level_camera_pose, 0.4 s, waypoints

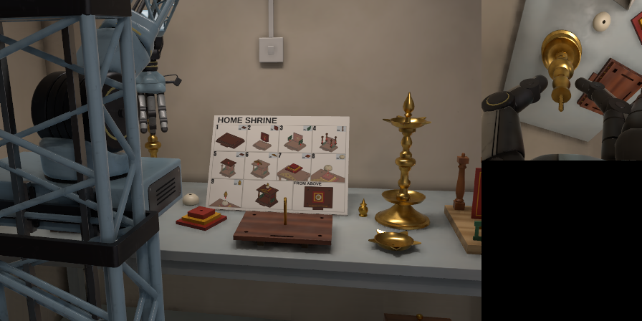R -291 288 1612, 0 100 0, 22 0 -98, 43, tips 0 -35 176, 30 124 157, 0 32 178, -30 124 157. Camera 521, -1 25 97, 100 2 0
R427572653500600500522500402043t500500500i500500500m500500500r500500500

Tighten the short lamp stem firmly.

R427572653500600500521500402034t500506500m500495500r500499501
